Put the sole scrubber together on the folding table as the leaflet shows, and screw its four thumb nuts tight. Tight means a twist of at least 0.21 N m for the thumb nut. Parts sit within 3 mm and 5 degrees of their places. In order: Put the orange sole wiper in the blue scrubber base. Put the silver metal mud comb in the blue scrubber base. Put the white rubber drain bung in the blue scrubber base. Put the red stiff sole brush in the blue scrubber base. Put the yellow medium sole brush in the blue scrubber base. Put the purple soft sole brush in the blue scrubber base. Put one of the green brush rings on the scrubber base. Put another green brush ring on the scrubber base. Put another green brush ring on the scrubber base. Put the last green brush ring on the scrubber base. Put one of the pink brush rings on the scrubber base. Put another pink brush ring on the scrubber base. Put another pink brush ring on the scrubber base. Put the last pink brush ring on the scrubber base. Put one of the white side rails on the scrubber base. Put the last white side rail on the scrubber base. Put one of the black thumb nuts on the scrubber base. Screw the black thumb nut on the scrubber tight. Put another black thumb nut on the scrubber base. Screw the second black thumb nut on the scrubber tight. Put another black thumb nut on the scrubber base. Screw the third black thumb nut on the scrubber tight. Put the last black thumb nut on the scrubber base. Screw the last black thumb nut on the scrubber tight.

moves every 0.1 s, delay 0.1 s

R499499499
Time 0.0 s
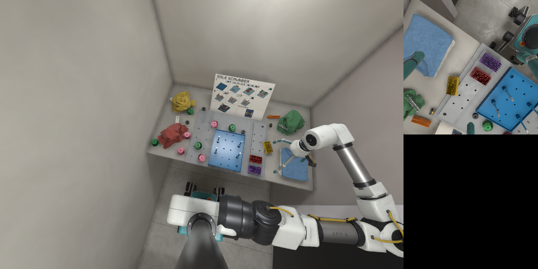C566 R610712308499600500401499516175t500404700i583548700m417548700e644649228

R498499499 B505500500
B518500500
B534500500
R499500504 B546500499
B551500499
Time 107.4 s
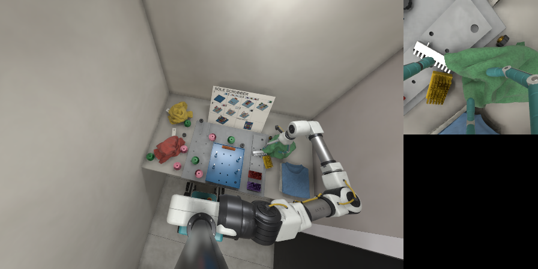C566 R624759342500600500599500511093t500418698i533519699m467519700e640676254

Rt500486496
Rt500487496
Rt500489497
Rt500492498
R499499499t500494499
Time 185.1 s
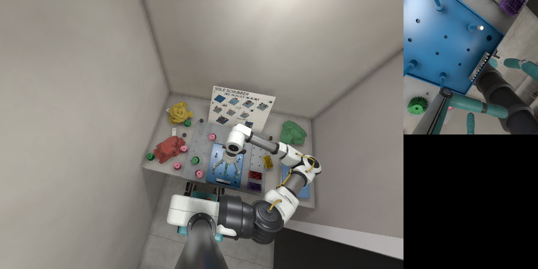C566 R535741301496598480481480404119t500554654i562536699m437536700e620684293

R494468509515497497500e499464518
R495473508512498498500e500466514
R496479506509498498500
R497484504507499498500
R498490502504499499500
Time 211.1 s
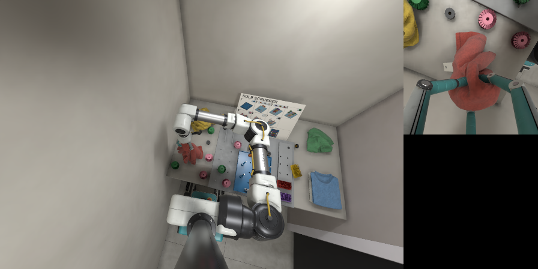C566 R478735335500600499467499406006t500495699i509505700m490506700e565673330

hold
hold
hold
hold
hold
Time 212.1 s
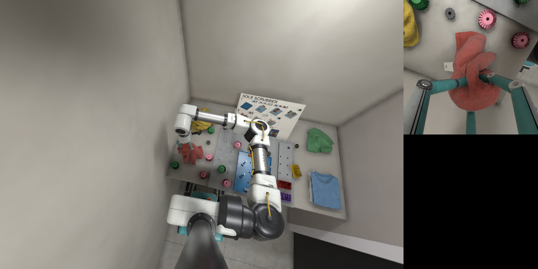C566 R478735335500600499467499406006t500495699i509505700m490506700e565673330

hold
hold
hold
hold
hold
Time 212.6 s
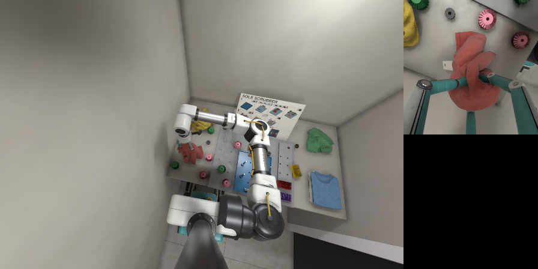C566 R478735335500600499467499406006t500495699i509505700m490506700e565673330

hold
hold
hold
hold
hold
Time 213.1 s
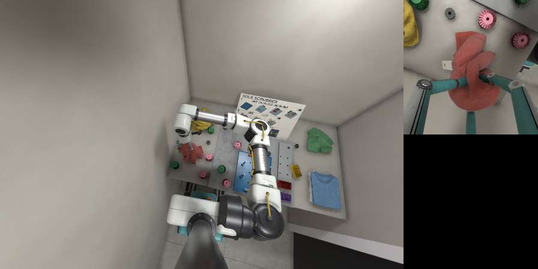C566 R478735335500600499467499406006t500495699i509505700m490506700e565673330

hold
hold
hold
hold
hold
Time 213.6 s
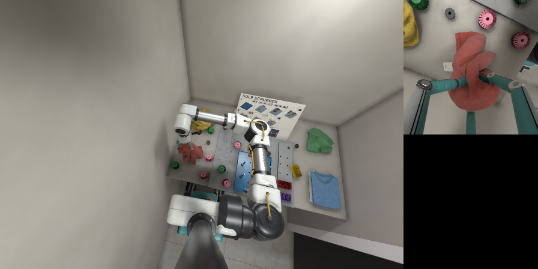C566 R478735335500600499467499406006t500495699i509505700m490506700e565673330

hold
hold
hold
hold
hold
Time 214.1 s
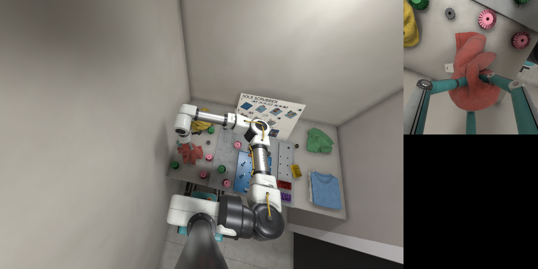C566 R478735335500600499467499406006t500495699i509505700m490506700e565673330

hold
hold
hold
hold
hold
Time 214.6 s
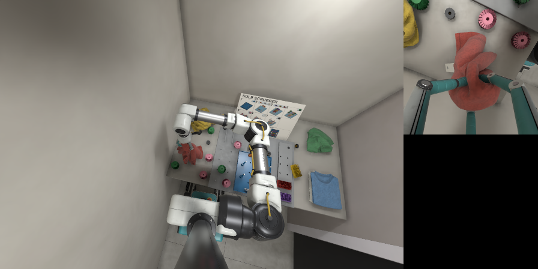C566 R478735335500600499467499406006t500495699i509505700m490506700e565673330

hold
hold
hold
hold
hold
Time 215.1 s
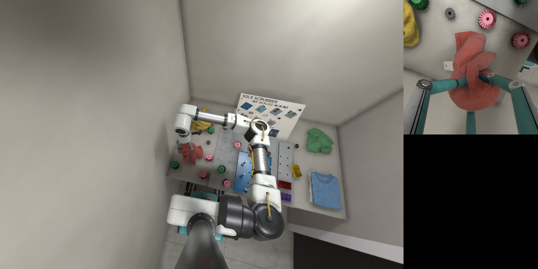C566 R478735335500600499467499406006t500495699i509505700m490506700e565673330

hold
hold
hold
hold
hold
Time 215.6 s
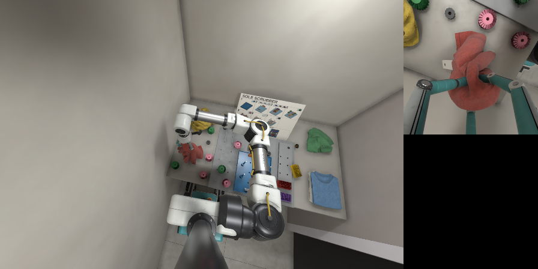C566 R478735335500600499467499406006t500495699i509505700m490506700e565673330

hold
hold
hold
hold
hold
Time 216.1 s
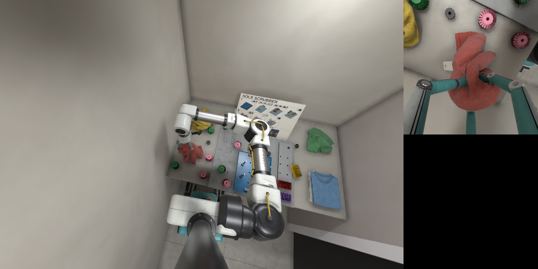C566 R478735335500600499467499406006t500495699i509505700m490506700e565673330

hold
hold
hold
hold
R499496500
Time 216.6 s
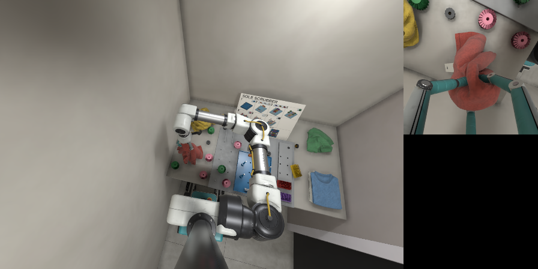C566 R478735335500600499467499406006t500495699i509505700m490506700e565673330

R500494502
R500491504
R501489505
R501486506
R502484507
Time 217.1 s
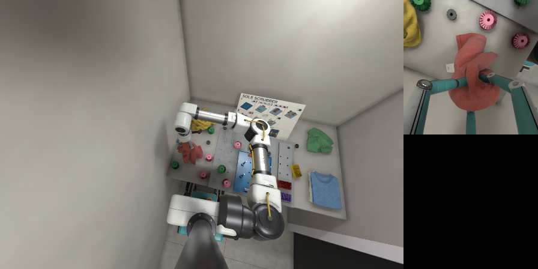C566 R479733336500600499467499406006t500495699i509505700m490506700e565671330

R503483508
R503483508
R503482508e505486502
R504482508e506482502
R504482508e506478502
